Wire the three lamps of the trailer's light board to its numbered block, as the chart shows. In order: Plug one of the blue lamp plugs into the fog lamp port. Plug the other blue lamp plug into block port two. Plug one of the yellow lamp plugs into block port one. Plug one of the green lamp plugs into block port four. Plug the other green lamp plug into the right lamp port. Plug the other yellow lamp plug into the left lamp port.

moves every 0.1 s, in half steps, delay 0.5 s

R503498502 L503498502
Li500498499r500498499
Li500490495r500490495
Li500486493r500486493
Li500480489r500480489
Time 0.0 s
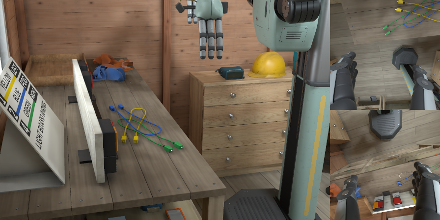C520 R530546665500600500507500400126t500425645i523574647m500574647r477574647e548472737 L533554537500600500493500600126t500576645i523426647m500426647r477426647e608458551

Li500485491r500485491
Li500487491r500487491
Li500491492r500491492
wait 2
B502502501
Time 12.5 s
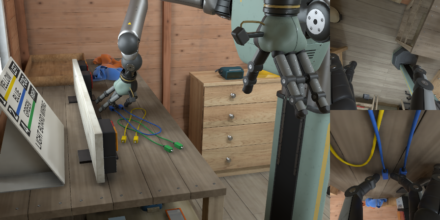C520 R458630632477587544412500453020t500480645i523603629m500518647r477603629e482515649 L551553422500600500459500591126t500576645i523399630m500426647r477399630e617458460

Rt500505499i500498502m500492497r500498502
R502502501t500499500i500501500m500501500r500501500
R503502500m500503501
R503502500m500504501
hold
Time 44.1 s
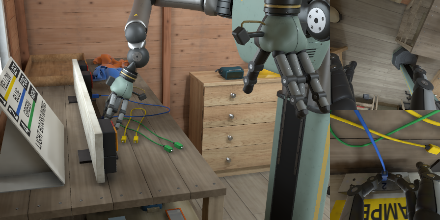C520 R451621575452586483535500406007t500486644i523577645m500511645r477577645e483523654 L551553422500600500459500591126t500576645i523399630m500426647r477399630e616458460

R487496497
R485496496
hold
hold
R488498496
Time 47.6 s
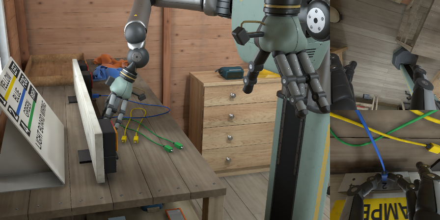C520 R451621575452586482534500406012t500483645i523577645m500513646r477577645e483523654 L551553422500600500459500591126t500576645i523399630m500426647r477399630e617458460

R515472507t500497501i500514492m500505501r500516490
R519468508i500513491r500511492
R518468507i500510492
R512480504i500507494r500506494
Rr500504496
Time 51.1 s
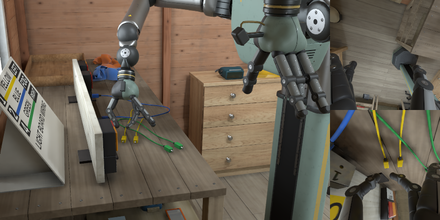C520 R468622553497587450600501495020t500480645i523599632m500518647r477601631e483524655 L551553421500600500459500591126t500576645i523399630m500426647r477399630e617458460

Ri500502498
hold
R502502501
R502506501
R502508501
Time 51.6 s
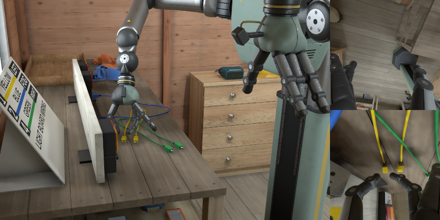C520 R468625553497587450600501496020t500480645i523601630m500518647r477601631e483525654 L551553422500600500459500591126t500576645i523399630m500426647r477399630e617458460

R502510501
R502512501
R502512501498500499500
R503510502
R502508504
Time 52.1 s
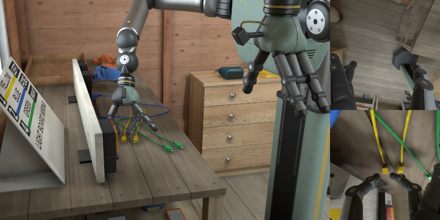C520 R468626553497587450600501496020t500480645i523603629m500518647r477601631e483526654 L551553422500600500459500591126t500576645i523399630m500426647r477399630e617458460

R502508501
R500508500
R502506501
R503506502
hold
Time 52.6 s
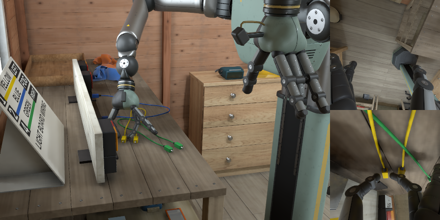C520 R468629553498586450600500496020t500480645i523603629m500518647r477601631e483528654 L551553422500600500459500591126t500576645i523399630m500426647r477399630e617458460

R502498501
Rt500498501
hold
Rt500499500
hold
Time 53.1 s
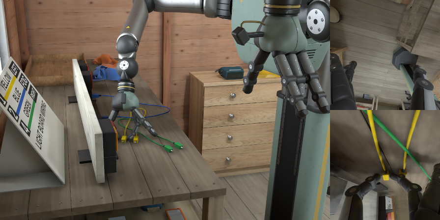C520 R468630553497586449600501496020t500481644i523603629m500518646r477601631e483529653 L551553422500600500459500591126t500576645i523399630m500426647r477399630e617458460

Rt500499500
Rt500503500m500498500
Rt500504500m500495500
Rt500505500
Rt500505500m500495500
Rt500505500m500495500
Rt500500501m500498500
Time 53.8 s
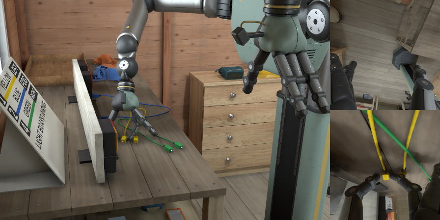C520 R468630553498586450600500496020t500480645i523603629m500518646r477601631e482529653 L551553422500600500459500591126t500576645i523399630m500426647r477399630e617458460

Rt500506497i500498502m500489495r500501499
Rt500515493i500494505m500477488r500498502
Rt500523488m500467480r500495504
Rt500517491i500494505m500474486r500492506
Rt500511496i500494505m500483493r500493506
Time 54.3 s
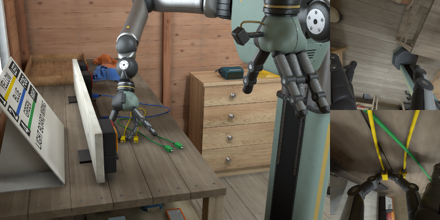C520 R468630553498586450600500496011t500484645i523603629m500513647r477601631e483529653 L551553422500600500459500591126t500576645i523399630m500426647r477399630e617458460

Rt500508497i500494505m500486494r500493505
Ri500493505r500493504
Ri500493504r500494504
Rt500510496i500495503m500484493r500494503
R502500501t500512495i500494504m500481491r500494503
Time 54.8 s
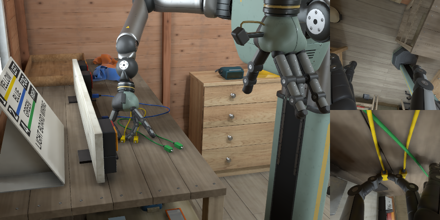C520 R468630553498586450600500496008t500486644i523596635m500512646r477594636e482529653 L551553422500600500459500591126t500576645i523399630m500426647r477399630e617458460

Rt500514493i500493504m500477488r500496502
Rt500517492m500474486r500495502
Rt500519491i500495503m500472484r500496502
Rt500520490i500493504m500469482r500496502
R500490503
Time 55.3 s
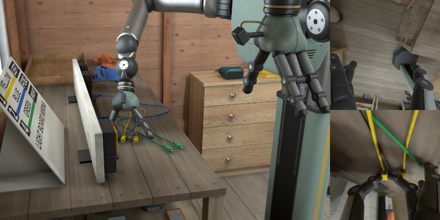C520 R468630553498586450600500496008t500486644i523590639m500512646r477583643e482529653 L551553422500600500459500591126t500576645i523399630m500426647r477399630e617458460

R499476504
R501470506500508500500t500519491m500471483r500499500
R504470508500518500500t500514494i500496502m500478489r500498501
R506476512499524502500t500509497m500485494
R503482515499530502500r500499500
R502486514500532500500
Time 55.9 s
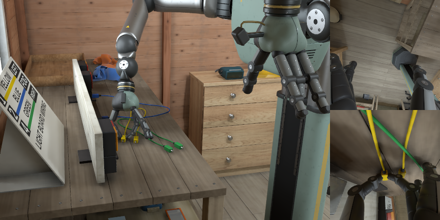C520 R468629553498587450600499496007t500486644i523584642m500512646r477578645e483528654 L551554421500600500459500591126t500576645i523399630m500426647r477399630e617458460

R502488514498532499500i500499500r500501499
R502490514498532499500
R502492517500530500500e500492500
R500492516500530500500i500499500e498496499
R499492514500532500500e500502497
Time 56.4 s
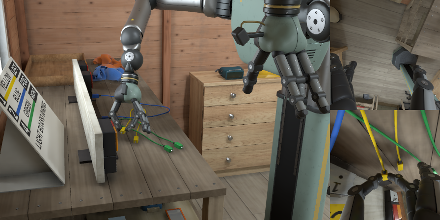C520 R468623556488586451597500475009t500486645i523580645m500512646r477576646e485526659 L551553422500600500459500591126t500576645i523399630m500426647r477399630e617458460

R499494514500532500500e496498492
R499496514499532502500e496496489
R499496514499532502500
R497496513500532500500
R497496513500530500500
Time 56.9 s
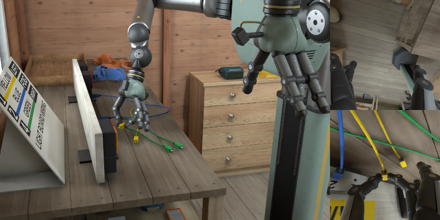C520 R468620560475586456585499448009t500486645i523578645m500512646r477577645e486526660 L551553421500600500459500591126t500576645i523399630m500426647r477399630e617458460

R497498513499532502500
R497500513499532502500
R496500512500532500500t500511496m500484493
R494500511500530500500t500510496m500485493
R493500509500528500500e487492462
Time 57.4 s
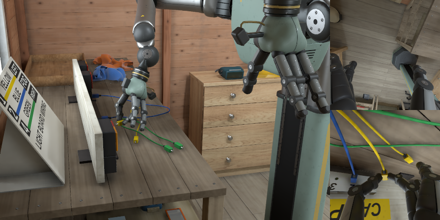C520 R467620564462586465566498425009t500486645i523578645m500512646r477577645e484525657 L551553422500600500459500591126t500576645i523399630m500426647r477399630e617458460

R493502509500524500500e489492466
R492502507499520502500
R490502502499512502500
R487504500500506500500
R489502501
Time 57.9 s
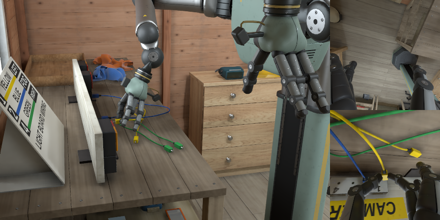C520 R465620567454585476542498409009t500486645i523578645m500512646r477577645e481525649 L551553421500600500459500591126t500576645i523399630m500426647r477399630e617458460

R496500502
hold
hold
hold
R499498502
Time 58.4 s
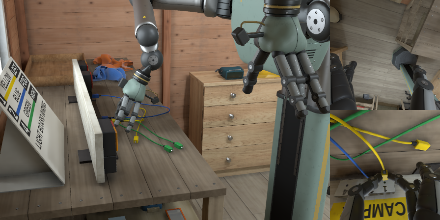C520 R461621568451585482530497405009t500486645i523578645m500512646r477577645e480525645 L551553421500600500459500591126t500576645i523399630m500426647r477399630e617458460

R494498501
R488498498500502500500
R487498497501502498500
R488498498
R490498497498502499500
R493498499498502499500
R494498501
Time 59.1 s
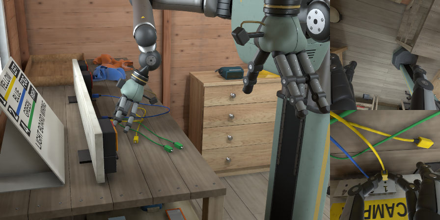C520 R460621568451585482530497405009t500486645i523578645m500512646r477577645e480525645 L551553421500600500459500591126t500576645i523399630m500426647r477399630e617458460

hold
hold
hold
hold
hold
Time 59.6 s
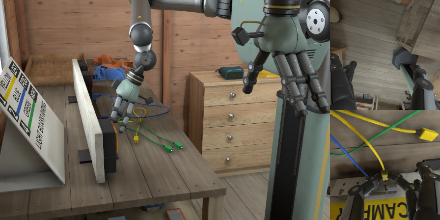C520 R457621567452586483528497404009t500486645i523578645m500512646r477577645e480525645 L551553421500600500459500591126t500576645i523399630m500426647r477399630e617458460

hold
R499500502
hold
R497500500
R497498500
R497498500
R497498500
hold
R497498500
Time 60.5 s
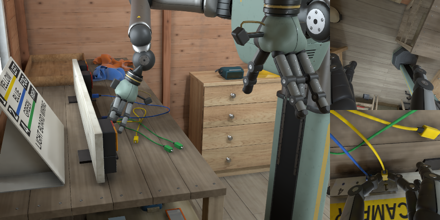C520 R456621567452586483528497404009t500486645i523578645m500512646r477577645e480525645 L551553421500600500459500591126t500576645i523399630m500426647r477399630e617458460

hold
R497498500
R496498499t500512495m500481492
R494498501t500514493m500478489
Rt500516492m500475487
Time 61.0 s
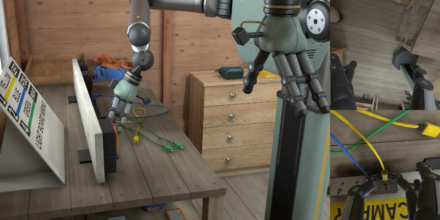C520 R455621566452586483528497404009t500486645i523578645m500512646r477577645e480525645 L551553421500600500459500591126t500576645i523399630m500426647r477399630e617458460

R494498501t500518491m500472485
Rt500520490m500469482
R493500499m500468481
Rt500520490
R493498499
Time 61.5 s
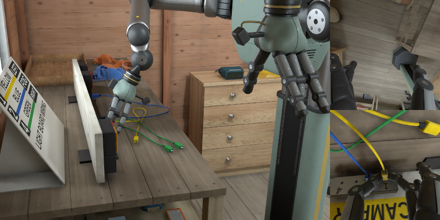C520 R455621566452586483529497404008t500486644i523578645m500512646r477577645e480525645 L551553421500600500459500591126t500576645i523399630m500426647r477399630e617458460

R491498498
R491498498
R491498498
R488498498
hold
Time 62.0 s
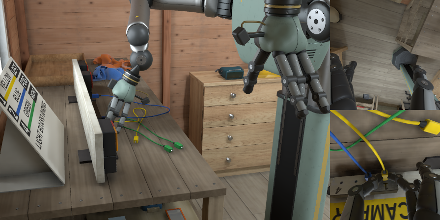C520 R454621566452586483529497404007t500487644i523578645m500512646r477577645e480525645 L551553422500600500459500591126t500576645i523399630m500426647r477399630e617458460

R487498497
R487498497
R488498498
R488498498
hold
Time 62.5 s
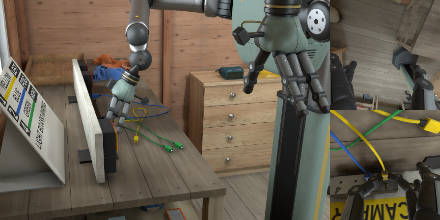C520 R454621566452586483529497404007t500487644i523578645m500512646r477577645e479525644 L551553422500600500459500591126t500576645i523399630m500426647r477399630e616458460

R487498497
hold
R487498497
hold
hold
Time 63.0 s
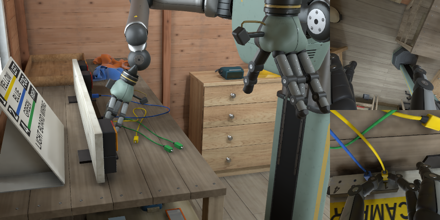C520 R453621566452586483529497404007t500487644i523578645m500512646r477577645e479525644 L551553422500600500459500591126t500576645i523399630m500426647r477399630e616458460

R491498498
R497500500e498496496
R503500502
R507500503
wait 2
R506498502
hold
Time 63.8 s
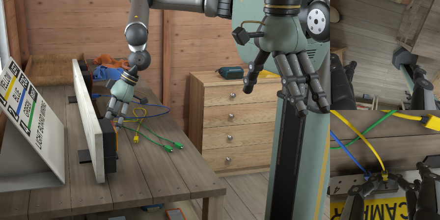C520 R453621566452586483529497404007t500487644i523578645m500512646r477577645e479524644 L551554421500600500459500591126t500576645i523399630m500426647r477399630e616458460

hold
hold
hold
R503500502t500511495m500483492
R502500501t500500499m500499500
Rt500499500m500501500
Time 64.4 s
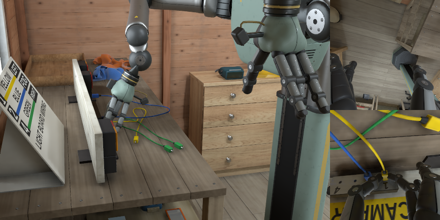C520 R453621566451586483528497404007t500487644i523578645m500512646r477577645e479524644 L551554421500600500459500591126t500576645i523399630m500426647r477399630e617458460

hold
Rt500499500
R502498501i500502499m500501500r500502499
R502494501t500497500m500503500
R503488500t500497500m500504500
R507478501m500502500
R512472502i500511494m500502500r500510495
R516466502i500517490r500513493
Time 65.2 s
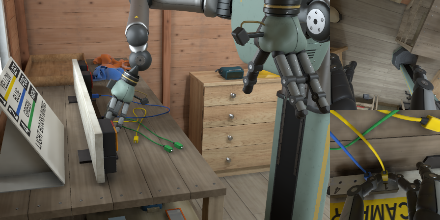C520 R453621566452586483528497404012t500484644i523578645m500514646r477578645e479524644 L551554421500600500459500591126t500576645i523399630m500426647r477399630e617458460

R517466504t500499500r500517490
R512476504t500499501i500511493r500515490
Ri500508494
Ri500506495r500506495
hold
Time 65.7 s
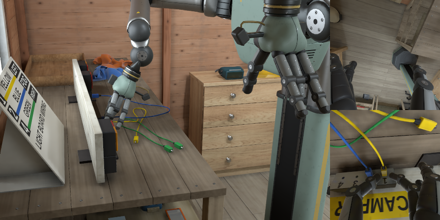C520 R455616566452586483529497404019t500481644i523588640m500518646r477586641e480522645 L551553421500600500459500591126t500576645i523399630m500426647r477399630e617458460

R502498501i500503498
R510494500500498500500r500502498
R520488498500492500500
R527486496500484500500
R531486494500478500500e506490515
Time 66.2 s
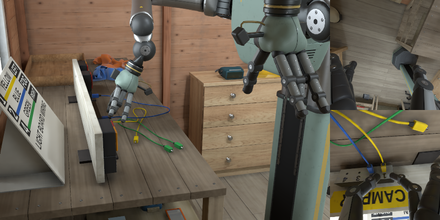C520 R457613566452586483528497404020t500480645i523601630m500518646r477601631e480520645 L551553421500600500459500591126t500576645i523399630m500426647r477399630e617458460

R535488492500472500500
R539490490500468500500
R542492490500466500500
R540494488500466500500
R537496489500466500500
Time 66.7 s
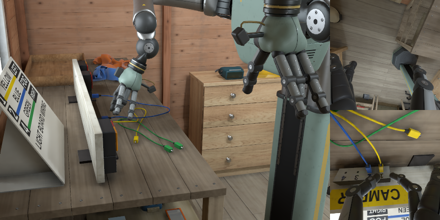C520 R462610565454586478538497408020t500480645i523603629m500518646r477601631e481519647 L551553421500600500459500591126t500576645i523399630m500426647r477399630e617458460

R534496489500468500500
R534496486501468498500
R537498486501466498500
R536500488500466500500
R533502488500466500500e507500513
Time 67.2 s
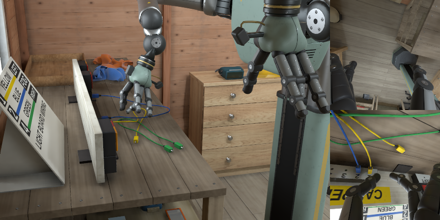C520 R472609562462586465565498424020t500480645i523603629m500518646r477601631e484520655 L551553422500600500459500591126t500576645i523399630m500426647r477399630e617458460

R530502485500466500500
R530500485500466500500
R528500487500468500500
R530502488500468500500
R531504487500466500500
